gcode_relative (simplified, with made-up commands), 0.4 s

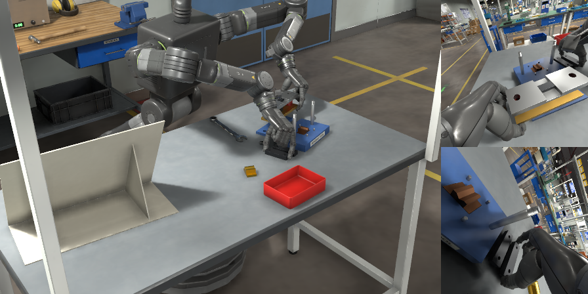R 560 -154 17, 0 -36 -93, 100 1 0, 50, tips 15 3 125, 15 91 126, 6 45 62, -10 43 56, -22 41 51. L 439 130 39, 0 -42 -91, -100 0 0, 32, tips 15 -13 124, 14 -76 125, 6 -45 63, -10 -43 56, -22 -42 51. Base. Camera 1408 -1533 909, -54 69 -47, 80 60 -4

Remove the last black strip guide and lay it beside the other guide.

T1 G91 G1 X0.1 Y-0.3 Z0.1 A0.0 B0.0 C0.0 S64.2
T1 M100 (thumb) -0.7 -38.6 1.5
T1 M100 (index) -1.0 40.4 -0.3
T1 M100 (middle) 0.0 -1.5 10.7
T1 M100 (ring) 0.2 -3.9 7.7
T1 M100 (little) -0.8 -0.1 3.6
T2 G91 G1 X0.0 Y0.0 Z0.0 A0.0 B0.0 C0.0 S17.3
T2 M100 (thumb) 1.5 0.3 0.8
